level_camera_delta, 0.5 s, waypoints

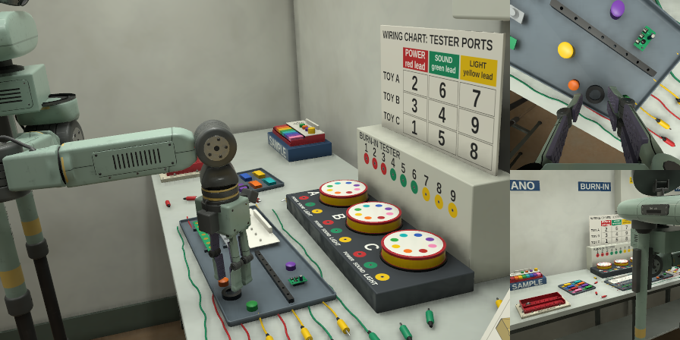R -87 474 855, 0 100 0, 76 0 -65, 42. Base. Camera 522, -3 31 95, 100 9 0

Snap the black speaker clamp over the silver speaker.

R500524498
